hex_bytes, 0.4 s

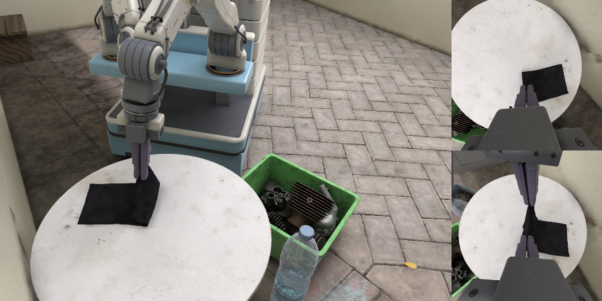R -170 503 629, 10 81 -57, -99 4 -11, 3. L -159 494 533, -9 99 -12, -99 -8 12, 3. Camera 960, 3 62 78, 100 -4 0

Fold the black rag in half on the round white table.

6F8A0993A7467B6838FDC8139F1A068127E67D7FD0
